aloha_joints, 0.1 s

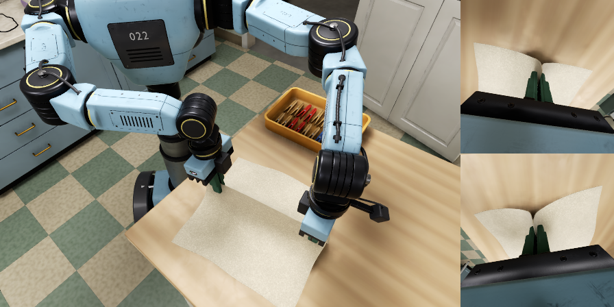R joints 87 -12 -93 67 -96 80 -155, 430 169 929, 9 11 -99, -81 58 -1, 3. L joints 93 42 -102 61 97 -81 -108, 571 364 927, 1 -1 -100, 81 -59 1, 3. Torso joints 270. Camera 831 200 1511, -65 0 -76, 7 100 -5
[1.615, 0.728, -1.782, 1.064, 1.695, -1.418, -1.876, 0.03, 1.521, -0.217, -1.617, 1.167, -1.672, 1.393, -2.698, 0.03, 0.270]

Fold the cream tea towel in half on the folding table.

[1.670, 0.727, -1.735, 1.093, 1.704, -1.460, -1.866, 0.05, 1.607, -0.177, -1.588, 1.249, -1.649, 1.465, -2.636, 0.06, 0.270]
